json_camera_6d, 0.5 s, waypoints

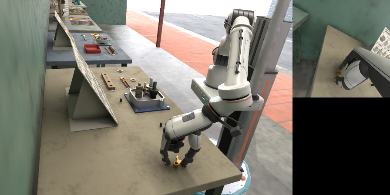R 100 214 735, -10 89 45, -99 -12 2, 17, tips 21 39 176, 22 93 178, 9 62 106, -14 57 94, -30 55 85. Base. Camera 534, 9 -89 -45
{"arm": {"position": [0.100, 0.214, 0.735], "rotation": [-0.070, 0.441, -0.895, -0.993, -0.117, 0.020], "gripper": 0.017, "thumb": [0.021, 0.039, 0.176], "index": [0.022, 0.093, 0.178], "middle": [0.009, 0.062, 0.106], "ring": [-0.014, 0.057, 0.094], "little": [-0.030, 0.055, 0.085]}, "base": [0.000, 0.000, 0.000]}

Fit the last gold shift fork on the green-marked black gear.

{"arm": {"position": [0.100, 0.218, 0.737], "rotation": [-0.069, 0.440, -0.895, -0.993, -0.117, 0.020], "gripper": 0.008, "thumb": [0.021, 0.045, 0.176], "index": [0.022, 0.087, 0.178], "middle": [0.009, 0.062, 0.106], "ring": [-0.015, 0.057, 0.094], "little": [-0.030, 0.055, 0.085]}, "base": [0.000, 0.000, 0.000]}
